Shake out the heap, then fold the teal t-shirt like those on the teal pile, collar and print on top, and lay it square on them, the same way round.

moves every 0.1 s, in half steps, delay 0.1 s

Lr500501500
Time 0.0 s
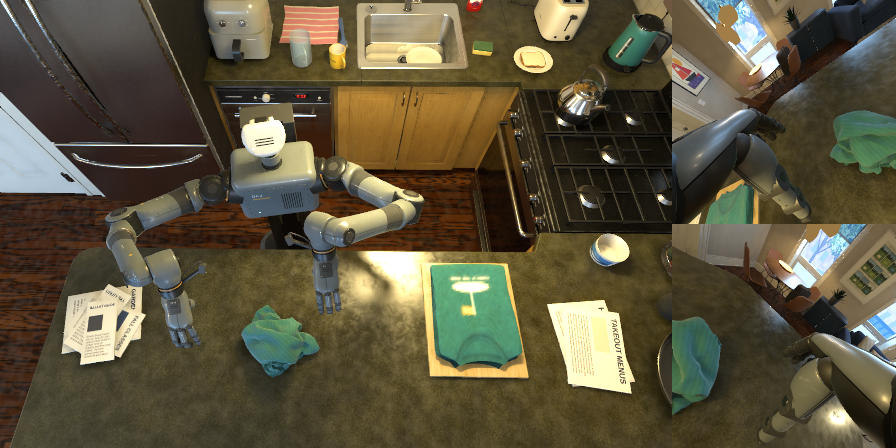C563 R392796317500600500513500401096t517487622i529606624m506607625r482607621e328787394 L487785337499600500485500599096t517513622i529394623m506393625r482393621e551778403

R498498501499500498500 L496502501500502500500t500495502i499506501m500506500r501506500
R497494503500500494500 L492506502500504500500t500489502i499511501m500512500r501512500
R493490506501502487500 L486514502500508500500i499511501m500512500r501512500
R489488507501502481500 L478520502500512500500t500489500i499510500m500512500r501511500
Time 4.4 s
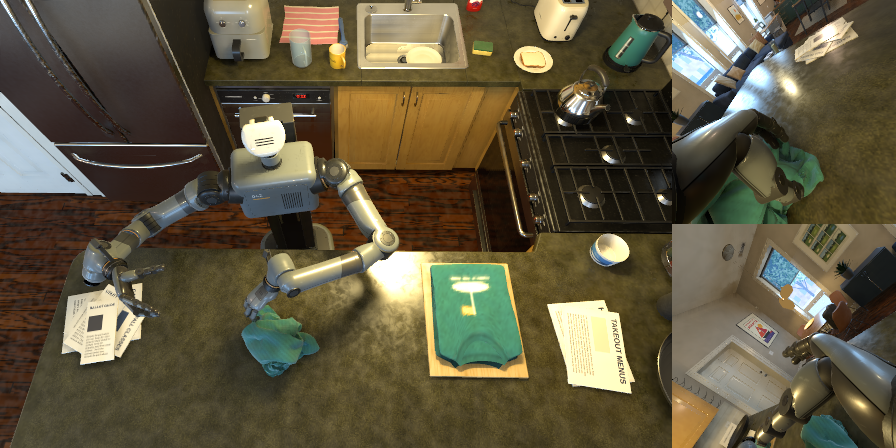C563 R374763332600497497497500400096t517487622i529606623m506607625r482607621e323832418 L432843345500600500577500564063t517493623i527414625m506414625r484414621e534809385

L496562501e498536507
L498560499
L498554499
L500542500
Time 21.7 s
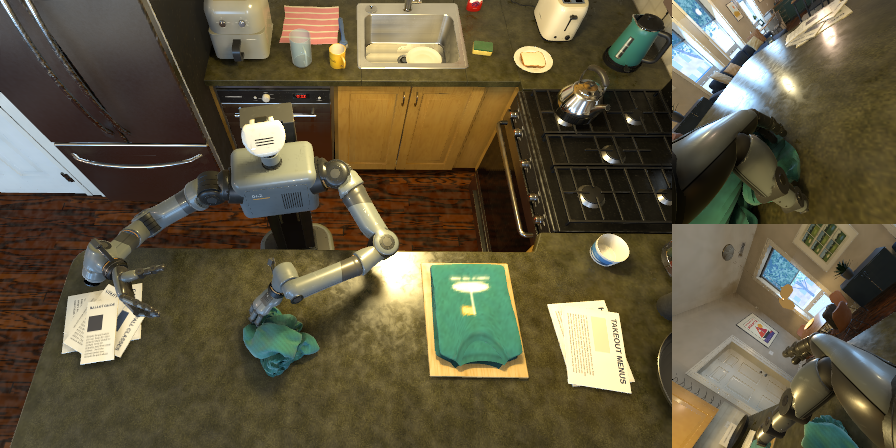C563 R374763332600497497497500400096t517487622i529606623m506607625r482607621e323832418 L432863346500600500577500564089t517506623i528401625m506401624r483400621e535819389

L500514500
L500500500500500500500r500501500
Lm500499501
hold
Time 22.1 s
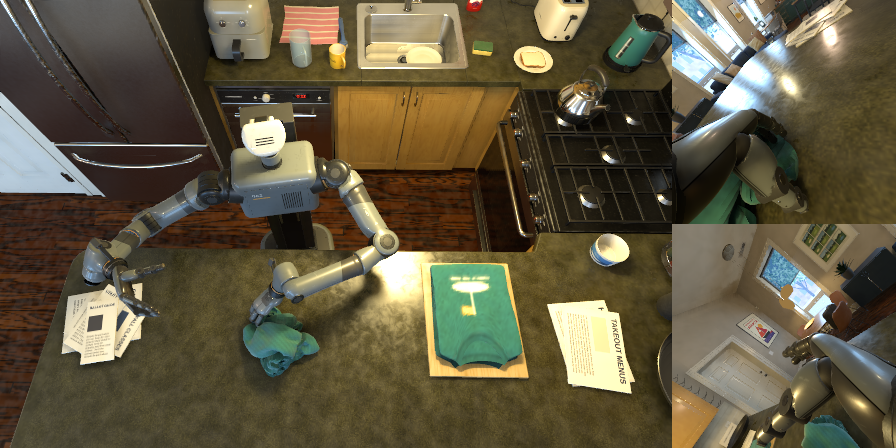C563 R374763332600497497497500400096t517487622i529606623m506607625r482607621e323832418 L432864346499600499577501564088t517506623i528401625m506401624r483400621e536820389

hold
hold
Lr500500499
hold
hold
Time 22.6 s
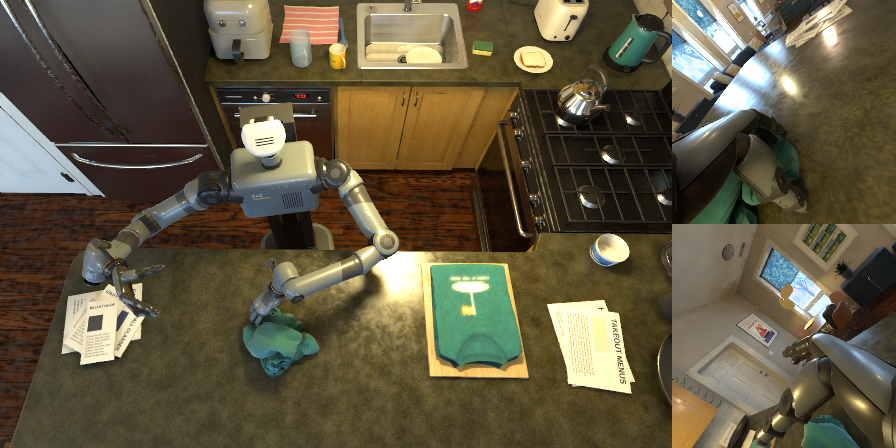C563 R374763332600497497497500400096t517487622i529606623m506607625r482607621e323832418 L432864346499600500577501564089t517506623i528401625m506401625r483401621e535820389

hold
L500504500m500499500
Lr500501501
L500504500
L500506500
hold
Lm500499500
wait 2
Lt500495500i500503500m500503500r500504500
Lt500493500i500504500m500505500r500505500
Li500504500m500505500r500505500
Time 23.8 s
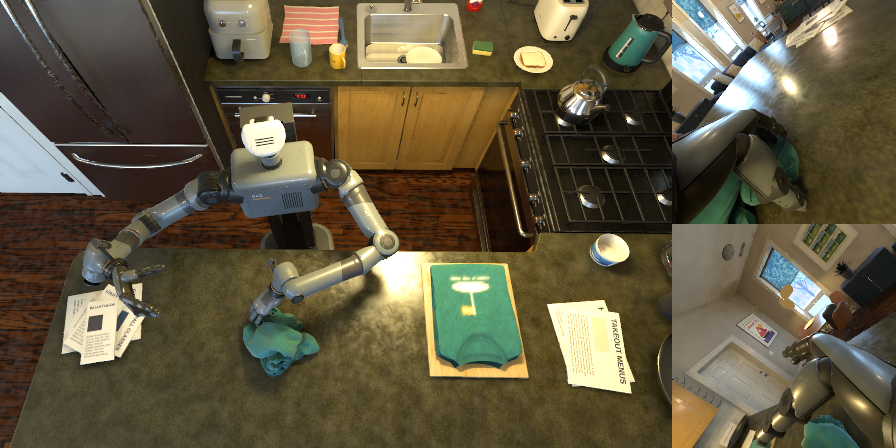C563 R374763332600497497497500400096t517487622i529606623m506607625r482607621e323832418 L432864346499600499577501564084t517503623i528403625m506402624r483402621e535820389

Lt500494500i500504499m500506500r501505500
L502506501t500493500i500504499m500506500r501506500
Li500505500m500506501r501506500
Lt500494500i499507500m500506500r501506500
Lt500495500i499507500r501506500
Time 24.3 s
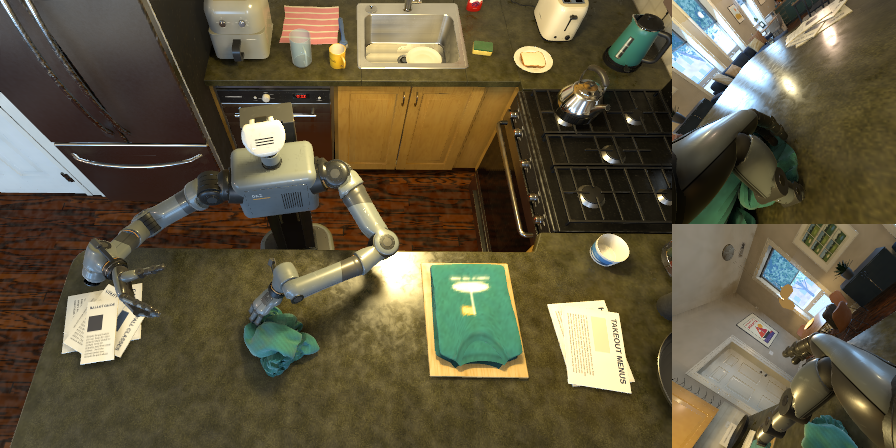C563 R374763332600497497497500400096t517487622i529606623m506607625r482607621e323832418 L432864346499600499577502564069t517494623i528410624m506408624r483408621e535820389

Lt500495500i499506500m500505500r501506500
L502506499t500496500i499506500m500505501r501506500
L502508499t500496500i499506500m500505501r501506501
Lt500496500i500505500m500505501r501506501
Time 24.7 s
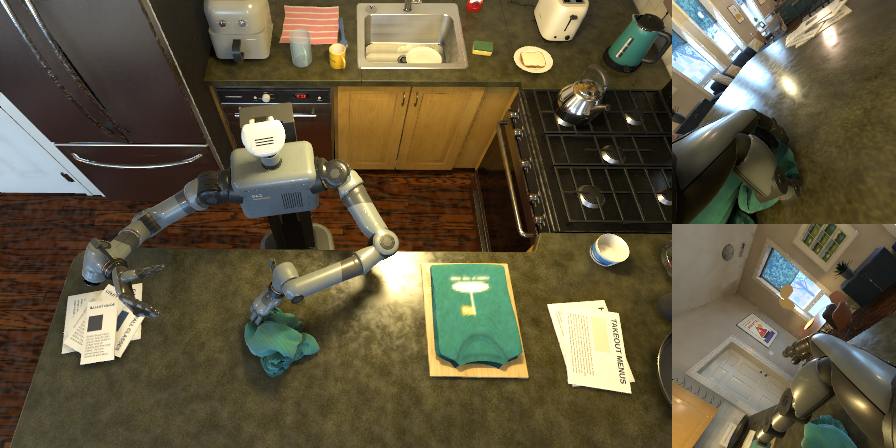C563 R374763332600497497497500400096t517487622i529606623m506607625r482607621e323832418 L432864346499600499577501564057t517488623i527418624m506413624r484414620e535820389

Lt500496500i500505500m500505500
Lt500496500i500504500m500505500r500505500
Li500505500m500505500r500505500
Lt500497500i500504500m500505501r500505500
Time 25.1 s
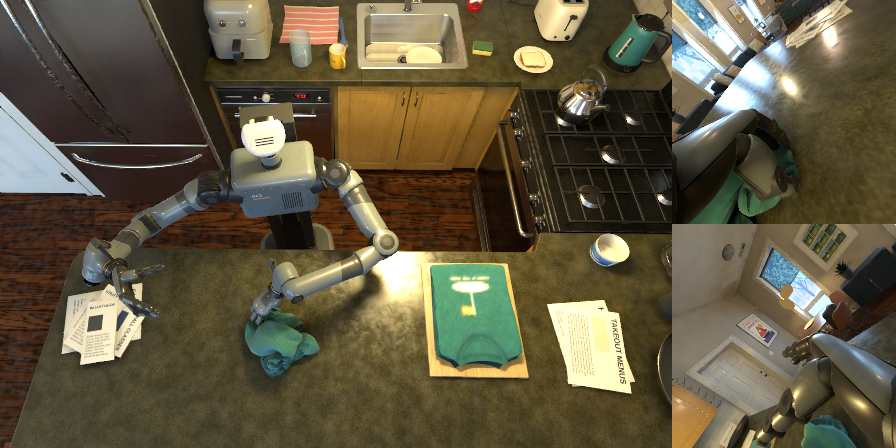C563 R374763332600497497497500400096t517487622i529606623m506607625r482607621e323832418 L432864346499600499577502564047t517484623i526425624m506417624r484418621e535820389

Lt500497500i500504500r500505500
Lt500497500i500504500m500504500r500505500
Lt500497500i500504500m500505500r500505500
Lt500497500i500504500r500505500
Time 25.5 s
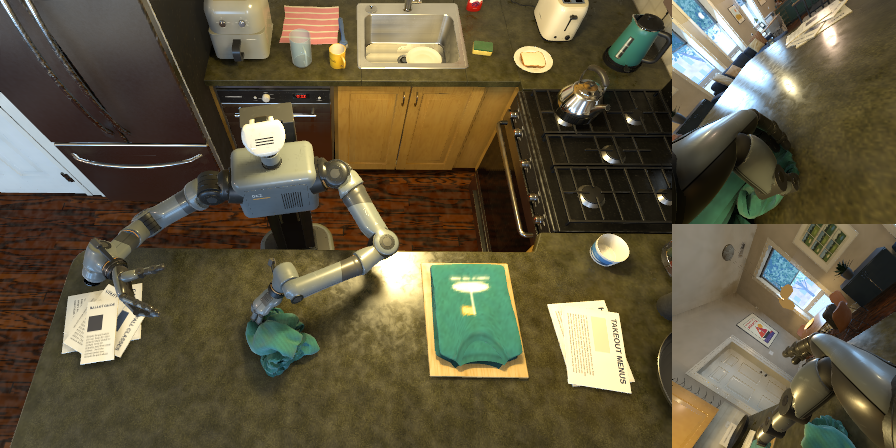C563 R374763332600497497497500400096t517487622i529606623m506607625r482607621e323832418 L432864346499600499577502564039t517481623i526430624m506422624r485422621e535820389

L504506501t500497500i500504500m500504501r500505500
Lt500497500i500504500m500504501r501506500
L502508501t500496500i500504500m500504500
Li500504500m500504500r501506500
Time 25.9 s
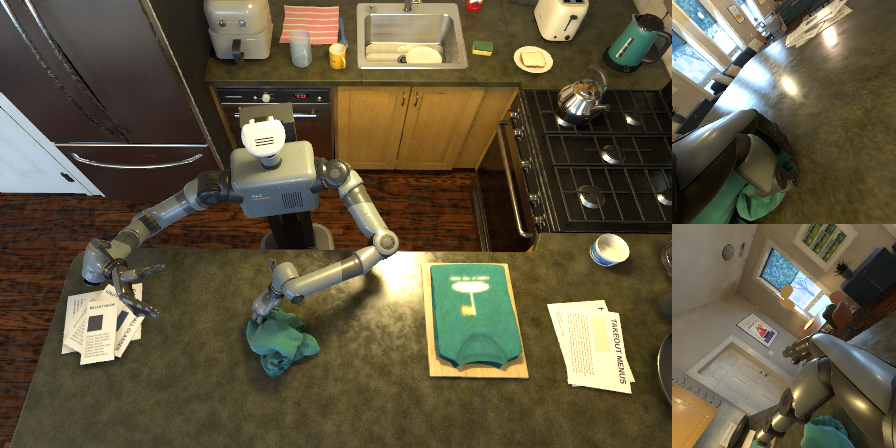C563 R374763332600497497497500400096t517487622i529606623m506607625r482607621e323832418 L432864346499600499577502564031t517478623i525435624m506427624r485427621e535820389

Lt500496500i500504500m500504500r501506500
Lt500496500i500504500m500504501r501506500
Lt500496500i500504500m500504501r501506499
Lt500496500i500505500m500504501r501506499
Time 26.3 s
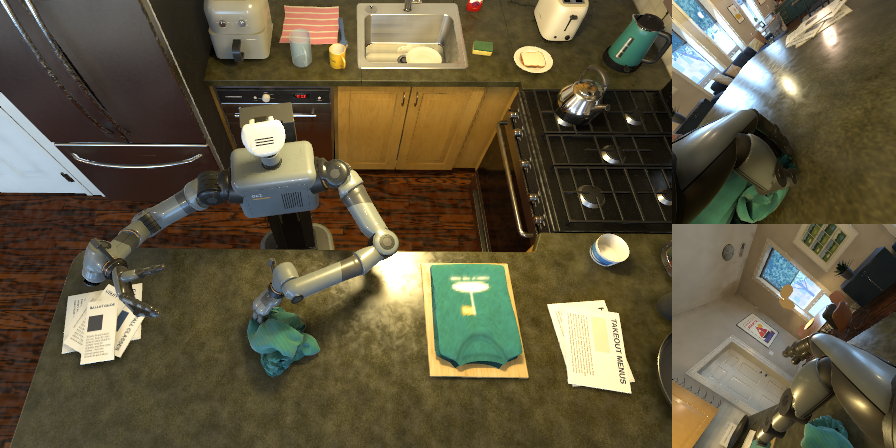C563 R374763332600497497497500400096t517487622i529606623m506607625r482607621e323832418 L432864346499600499577501564022t517474624i525440625m506432624r486432622e535820389

Lt500495500i500505500m500504500r501506500
Lt500495500i500505500m500504500
Lt500494500i499506500m500504501r500505500
Lt500493500i499506500m500504501r501506500
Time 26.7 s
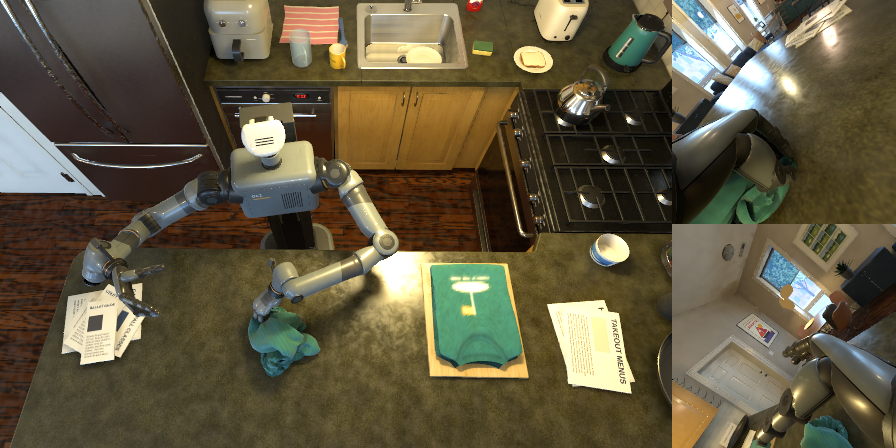C563 R374763332600497497497500400096t517487622i529606623m506607625r482607621e323832418 L432864346499600499577501564014t517471624i524444625m506436624r486438621e535820389

Lt500492499i499507498m500505500r501506499
Lt500494498i500505498m500501499r501508499
Lt501488497i499506498m500503499r501509499
Lt502484495i499507497m500503499
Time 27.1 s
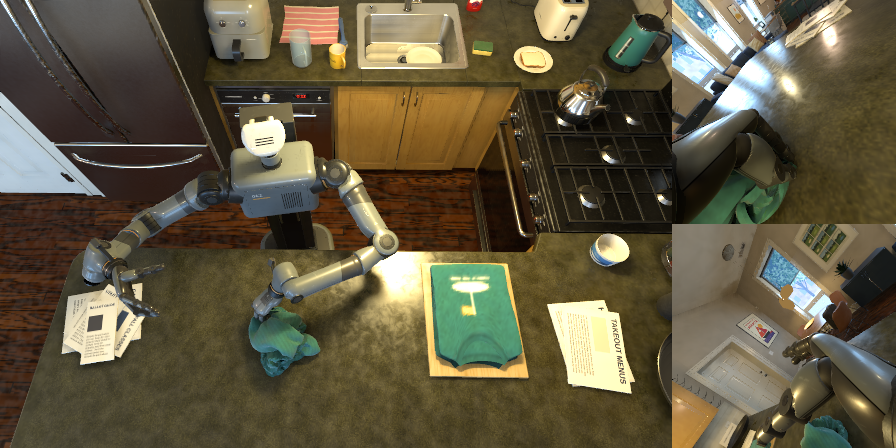C563 R374763332600497497497500400096t517487622i529606623m506607625r482607621e323832418 L432864346499600499577501564009t516470625i524450625m506440624r487444621e535820389

Lt502484496r500502499
Lr500502499
Li499508497
Lr500501499
hold
Lt502482495i499511496m500503499r500502499
Lt504470489i499517493m500507498
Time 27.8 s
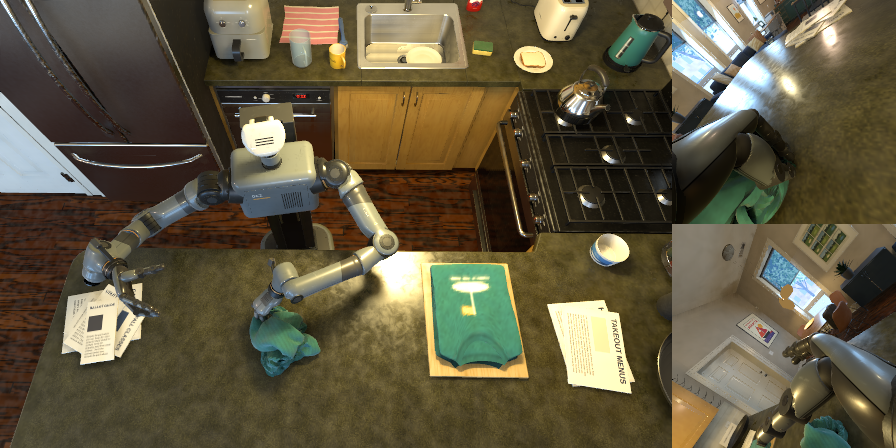C563 R374763332600497497497500400096t517487622i529606623m506607625r482607621e323832418 L432864346499600499577501564007t516468624i524449625m506441624r487448621e535820389

Lt506459479i498525487m500511496r500504498
Lt507458478i498526487r500504498
L502506499t507458478m500509496
Li498526486
Lt508457477m500510496
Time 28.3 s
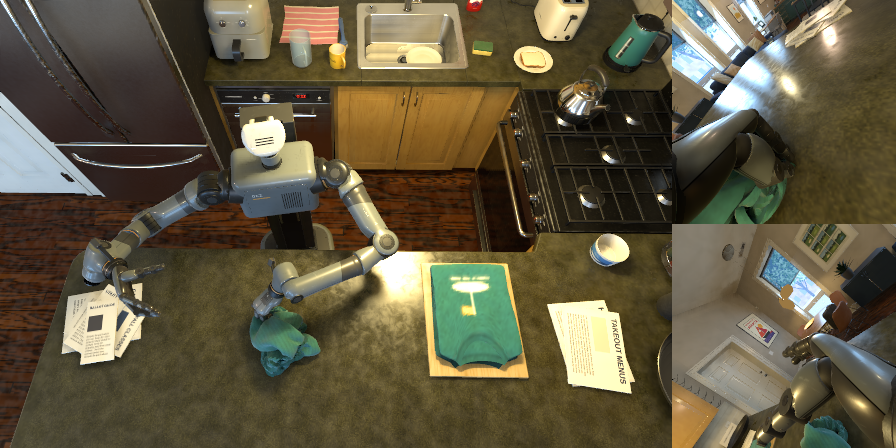C563 R374763332600497497497500400096t517487622i529606623m506607625r482607621e323832418 L432864346499600500577501564003t515466624i524450625m506444623r487450619e535820389

hold
hold
L502496499
L502490499
L501478498501498498500
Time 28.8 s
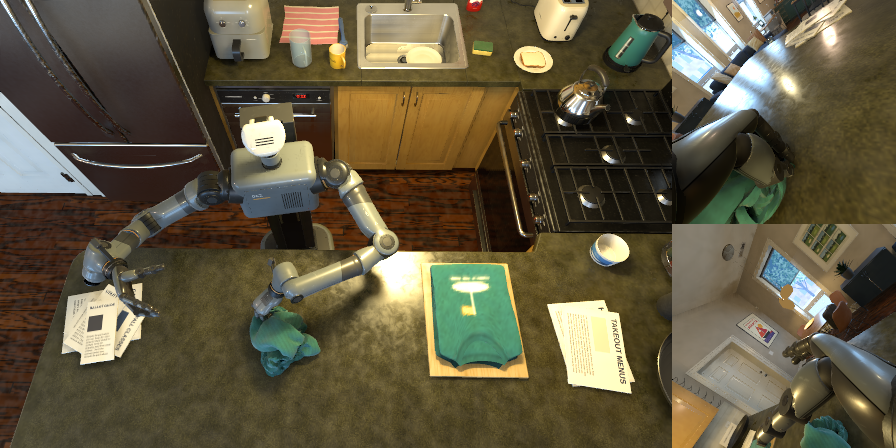C563 R374763332600497497497500400096t517487622i529606623m506607625r482607621e323832418 L432863346500600500577500564002t515465624i524450625m506444624r487450619e535820389

L499466498
L499456498
L499452498
L501450496498498501500
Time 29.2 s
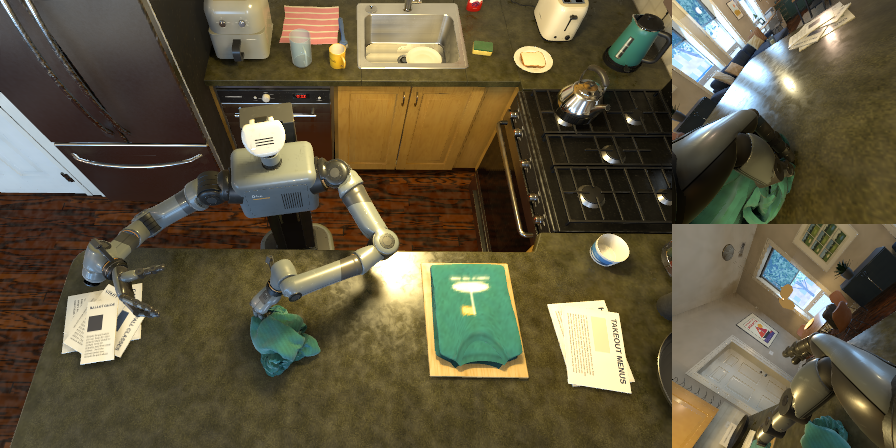C563 R374763332600497497497500400096t517487622i529606623m506607625r482607621e323832418 L432856346501600500576499565002t515465624i524450625m506444624r487450619e535816388

L503450495499496502500
L505448495499496502500
L505450495
L505450495499498502500
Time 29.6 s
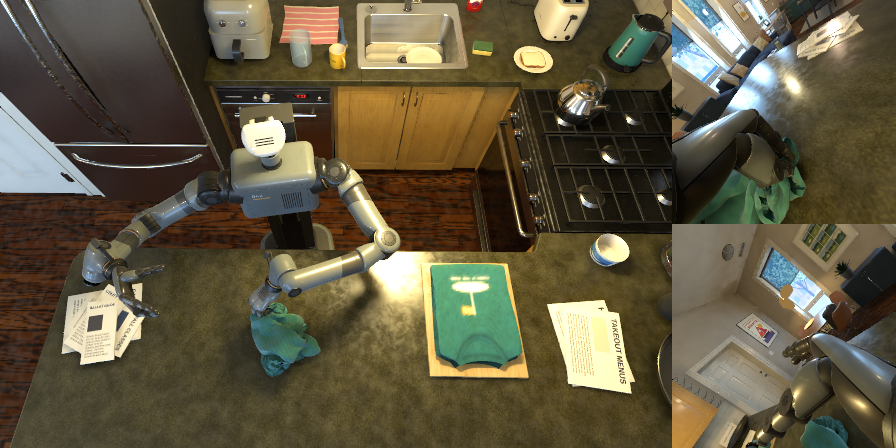C563 R374763332600497497497500400096t517487622i529606623m506607625r482607621e323832418 L433844345499600499575501567002t515465624i524450625m506443624r487450619e535811387

L506452492497496503500
L506456492
L507462494498498501500
L505472495
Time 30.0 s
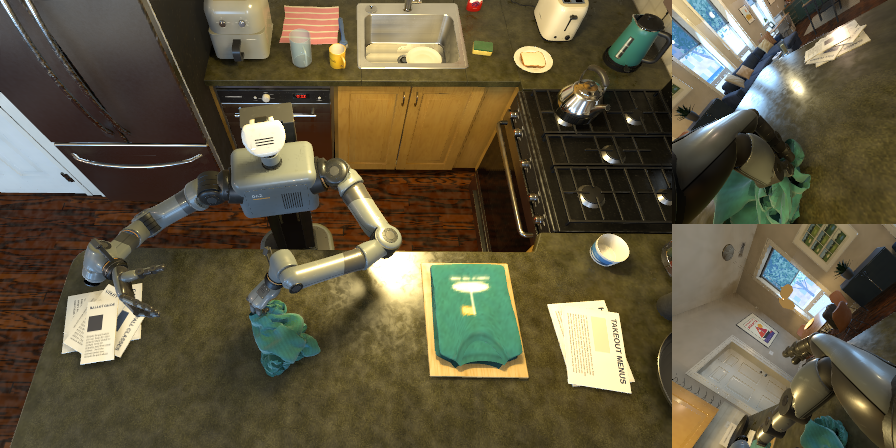C563 R374763332600497497497500400096t517487622i529606623m506607625r482607621e323832418 L434834343497600497573504568002t515465624i524450625m506443624r487450619e535806386

L501480498
L501490498
hold
L500500500
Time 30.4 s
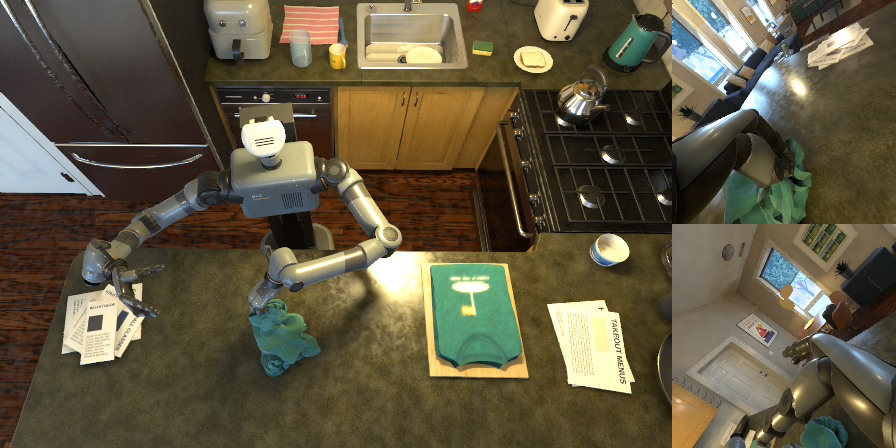C563 R374763332600497497497500400096t517487622i529606623m506607625r482607621e323832418 L434831342497600497573504568002t515465624i524450625m506443624r487450619e535804386

hold
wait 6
L505488497499498502500
L511474493497496503500
L514460492495494505500
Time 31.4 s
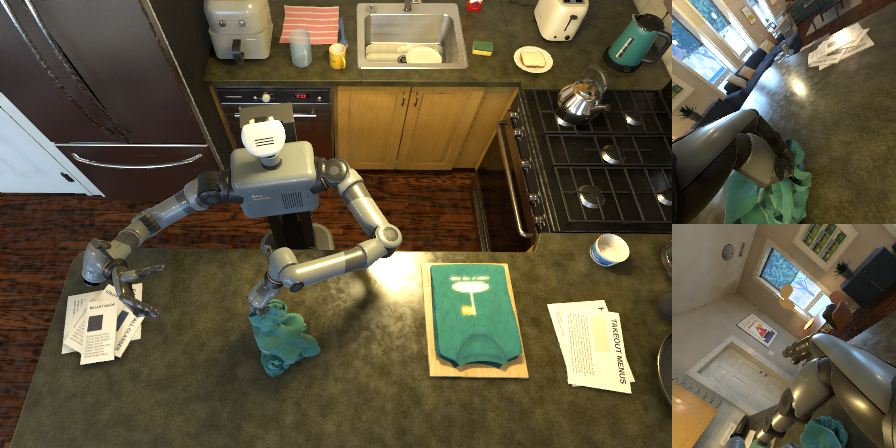C563 R374763332600497497497500400096t517487622i529606623m506607625r482607621e323832418 L435830342497600497573505569002t515465624i524450625m506444624r487450619e536804386

L520448488493494506500t508458478e515490508
L524434483491492506500e515484508
L526428481491492506500e512480507
L526424483489492507500e513474509
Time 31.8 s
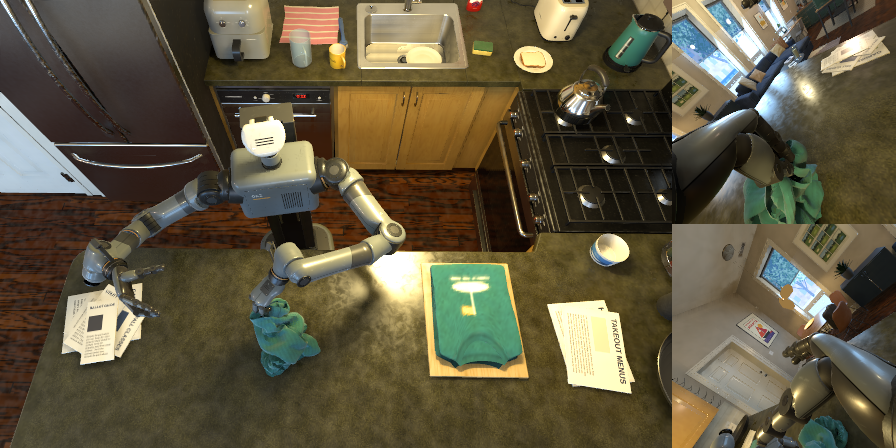C563 R374763332600497497497500400096t517487622i529606623m506607625r482607621e323832418 L439819339492599492569511572002t514464624i524450625m506443624r487450619e538801388

L524422483490490509500
L525420485490490509500
L525422487489492507500
L525424487491492506500
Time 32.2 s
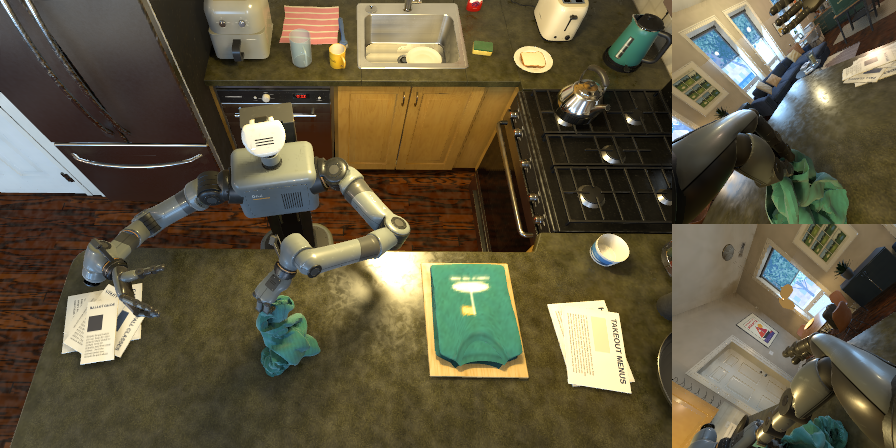C563 R374763332600497497497500400096t517487622i529606623m506607625r482607621e323832418 L444801335487598483563521575002t514464624i524450625m506443624r487450619e541795390

L524422487492490508500
L522422490490490509500
L521422492489492507500
L521422494488492508500
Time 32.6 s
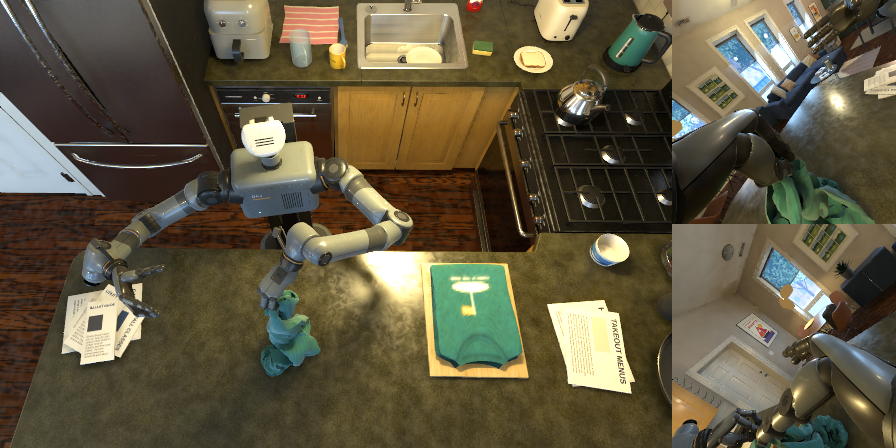C563 R374763332600497497497500400096t517487622i529606623m506607625r482607621e323832418 L449784331483595476556530577002t514464624i524450625m506443624r487450619e542789391

L522422496486492510500
L522420496484494510500
L522422496482496509500
L522422496482496509500
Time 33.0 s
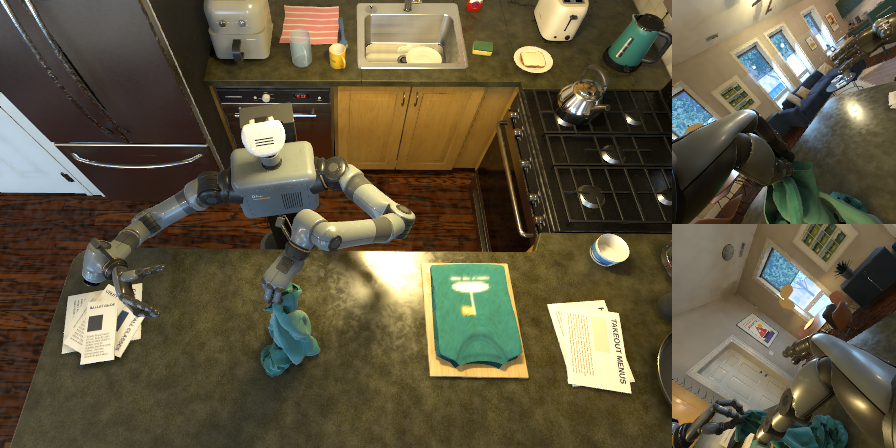C563 R374763332600497497497500400096t517487622i529606623m506607625r482607621e323832418 L454767330478591465549541577001t514464624i524450625m506443625r487450619e543783393

L522422498482494511500
L520420499482496511500m500512494
L522420498482496511500
L520420499482494509500e497484503
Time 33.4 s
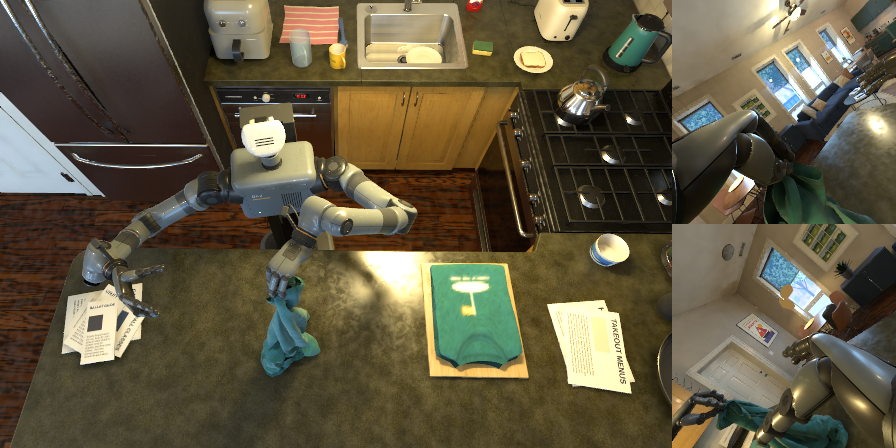C563 R374763332600497497497500400096t517487622i529606623m506607625r482607621e323832418 L458749328472584453543555572001t513463623i524450625m506442625r487450619e544779395

L518420499482494509500
L517420502482496511500
L517420502480496512500
L516420504480494510500
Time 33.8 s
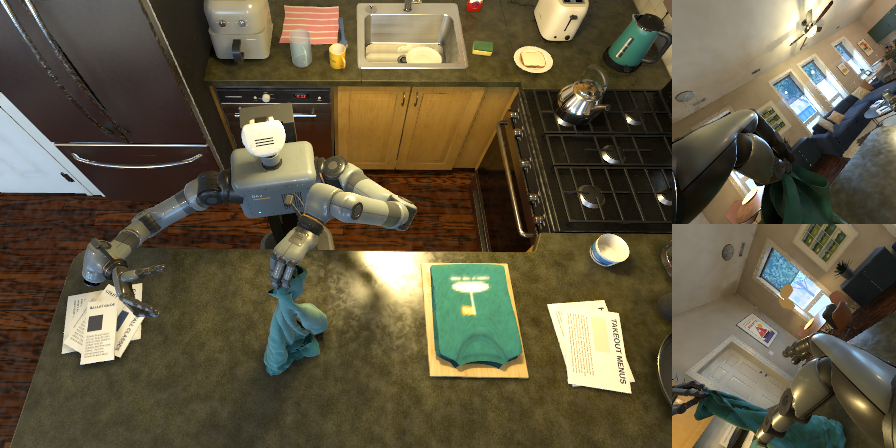C563 R374763332600497497497500400096t517487622i529606623m506607625r482607621e323832418 L462731328468574441536567565000t513461623i524452624m506442625r487451619e543775396

L514422505482494509500
L512420505482496509500
L509420504482496509500
L509420504482496509500
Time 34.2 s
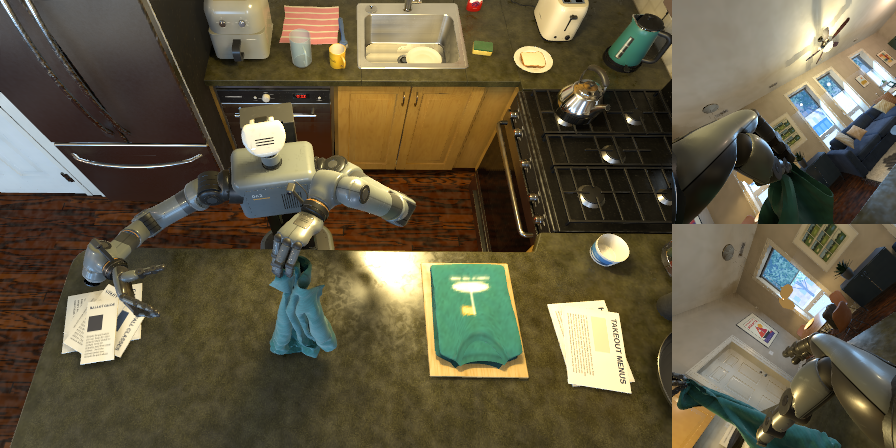C563 R374763332600497497497500400096t517487622i529606623m506607625r482607621e323832418 L466713328465563430528578556000t512460623i524452624m506442625r487451619e541769397

L510420506482496509500
L510420506481496507500
L507420504481496507500
L507420504482496509500
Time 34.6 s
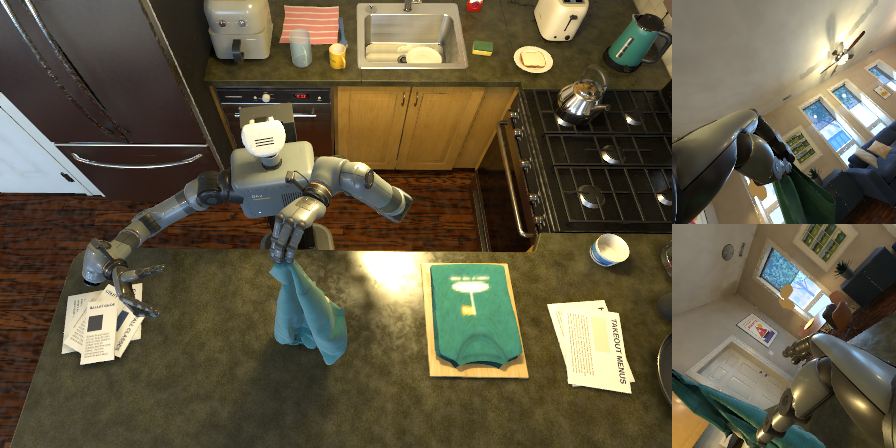C563 R374763332600497497497500400096t517487622i529606623m506607625r482607621e323832418 L468695328464551422521586546000t512460623i524452624m506442625r487452619e538763397

L507420504482496509500e472474497
L507420504481496507500
L505420505481496507500
L505428503483496507500
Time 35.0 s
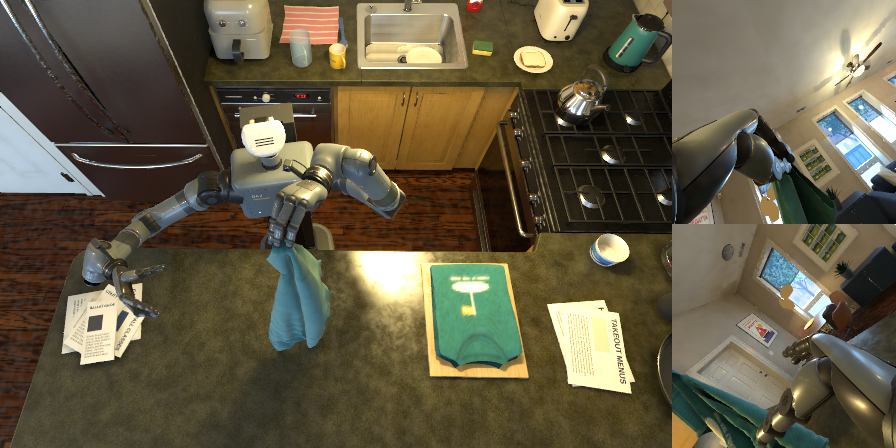C563 R374763332600497497497500400096t517487622i529606623m506607625r482607621e323832418 L470677328463538415515593535000t512460622i524452624m506442625r487452619e531757397

L503438503485496506500
L503452503489498505500
L502468501493498504500
L502484499
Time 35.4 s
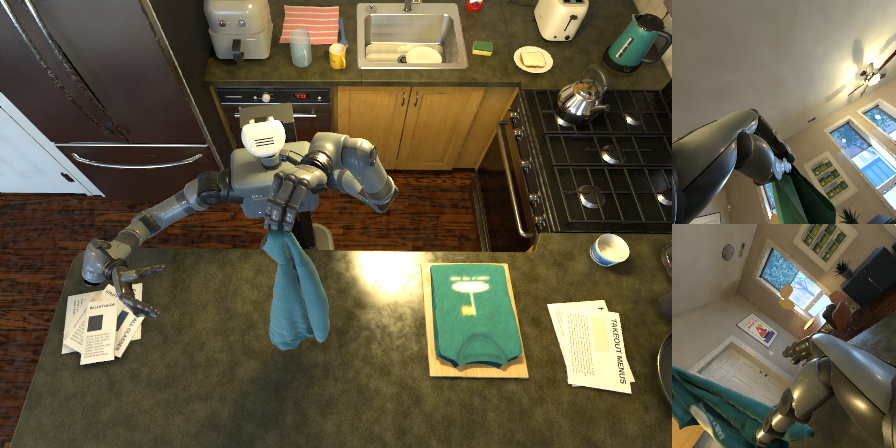C563 R374763332600497497497500400096t517487622i529606623m506607625r482607621e323832418 L470663329464528411510596526000t512460622i524452624m506442625r487451619e526751399

L501494502496500501500
L501498502498500501500
hold
hold
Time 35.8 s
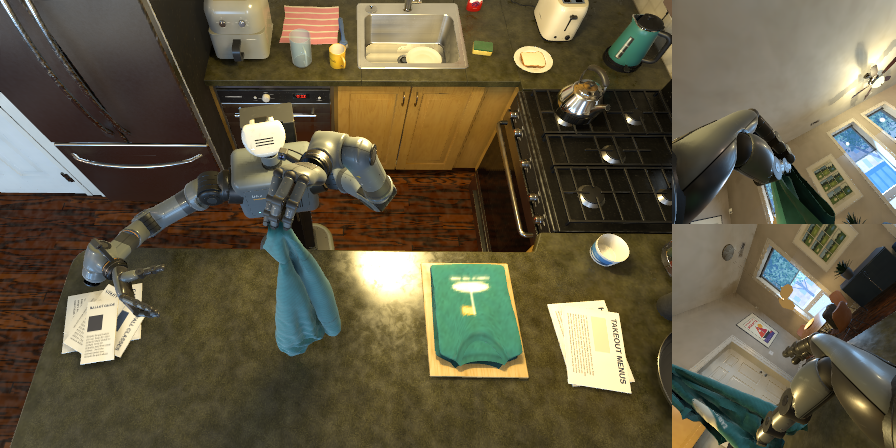C563 R374763332600497497497500400096t517487622i529606623m506607625r482607621e323832418 L470660329464525410509597524000t512460622i524452624m506442625r487452619e525750399

hold
hold
hold
hold
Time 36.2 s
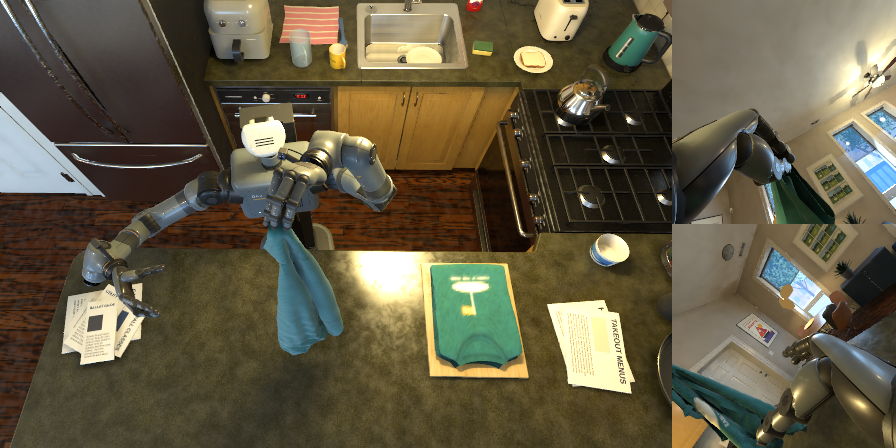C563 R374763332600497497497500400096t517487622i529606623m506607625r482607621e323832418 L470660329464526410509597524000t512460622i524452624m506442625r487452619e525750399

hold
hold
hold
hold
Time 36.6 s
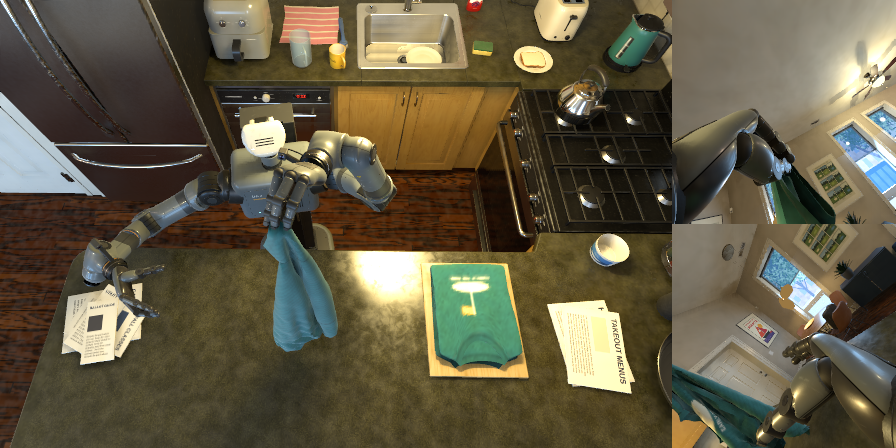C563 R374763332600497497497500400096t517487622i529606623m506607625r482607621e323832418 L470661329464526410509597524000t512460622i524452624m506442625r487452619e525750399

hold
hold
hold
hold
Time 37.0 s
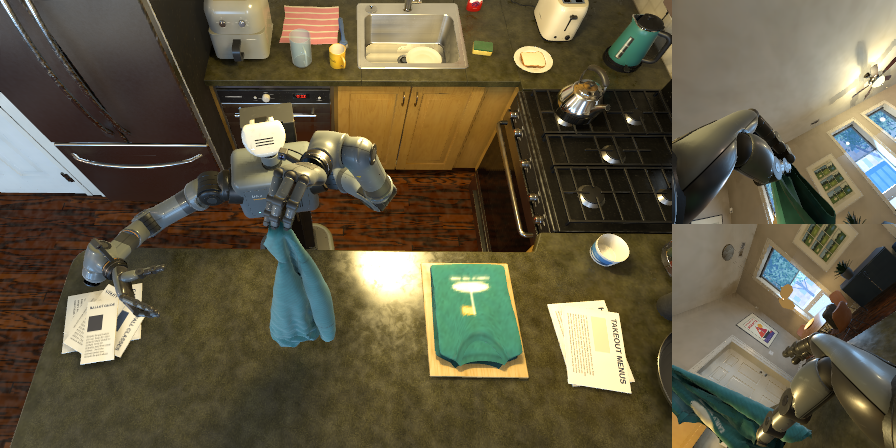C563 R374763332600497497497500400096t517487622i529606623m506607625r482607621e323832418 L470661329464526410509597524000t512460622i524452624m506442625r487452619e525750399

hold
hold
hold
hold
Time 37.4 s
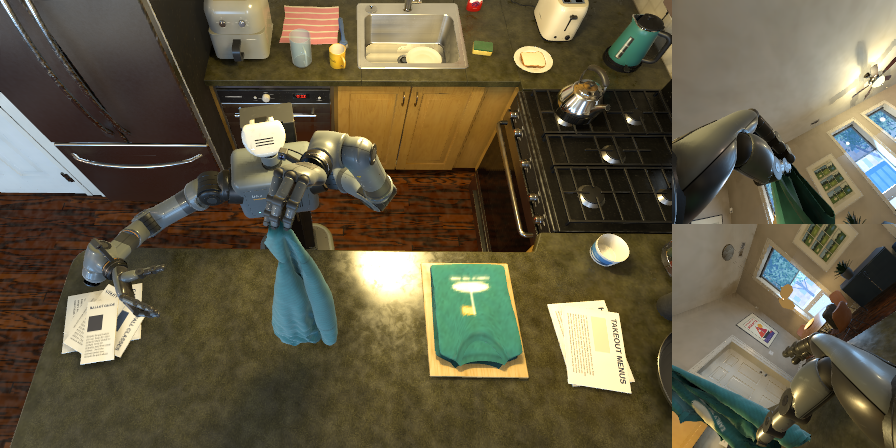C563 R374763332600497497497500400096t517487622i529606623m506607625r482607621e323832418 L470660329464526410509597524000t512460622i524452624m506442625r487451619e525750399

hold
hold
hold
hold
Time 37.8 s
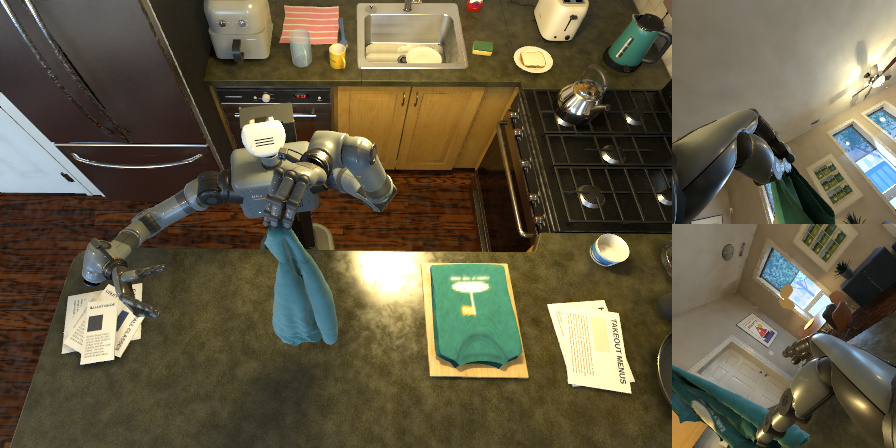C563 R374763332600497497497500400096t517487622i529606623m506607625r482607621e323832418 L470660329464526410509597524000t512460622i524453624m506442625r487451619e525750399

hold
hold
hold
hold
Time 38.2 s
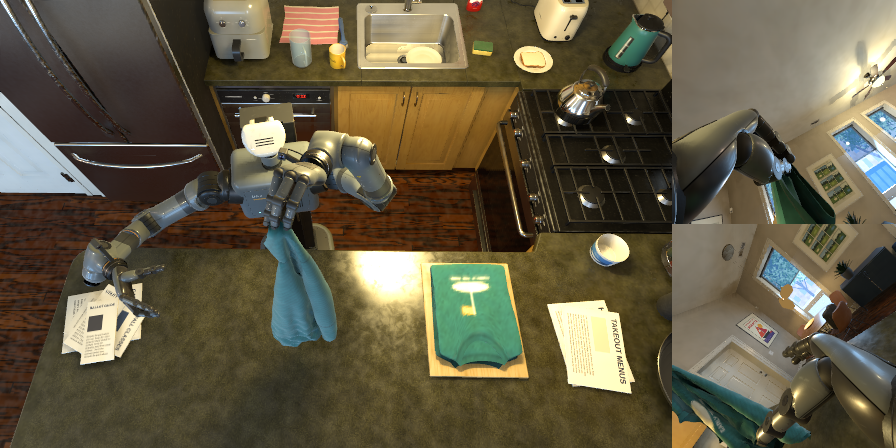C563 R374763332600497497497500400096t517487622i529606623m506607625r482607621e323832418 L470660329464526410509597524000t512460622i524453624m506442625r487452619e525750399

hold
hold
hold
hold
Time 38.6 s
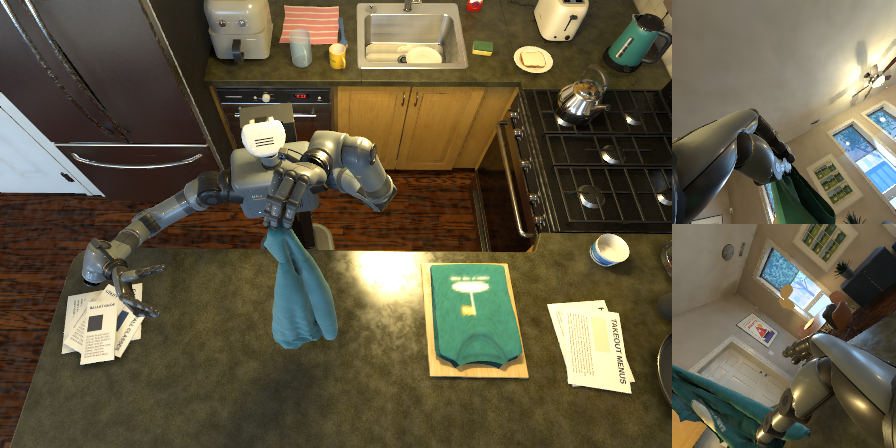C563 R374763332600497497497500400096t517487622i529606623m506607625r482607621e323832418 L470660329464526410509597524000t512460622i524453624m506442625r487452619e525750399

hold
hold
hold
hold
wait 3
